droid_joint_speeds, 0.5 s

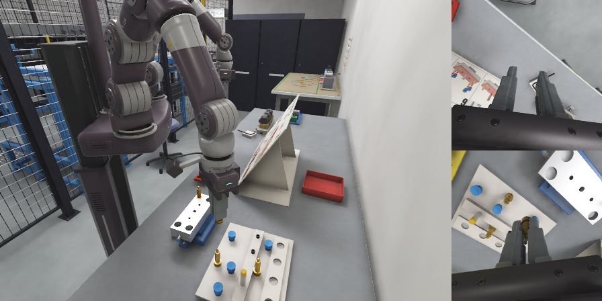R joints 53 25 19 103 0 33 -74, 288 -493 985, 0 0 -100, -34 94 0, 11. L joints -10 7 16 111 0 46 7, 386 133 1086, 0 0 -100, 5 100 0, 30. Torso joints 759. Base. Camera 247 -892 1353, 13 88 -47, 99 -14 0

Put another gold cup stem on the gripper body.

[0.28, -0.51, 0.08, 0.52, -0.01, -0.08, -0.25, 1.00, 0.00, 0.00, 0.00, 0.00, 0.00, 0.00, 0.00, 0.69, 0.000, 0.000, 0.000, 0.000]
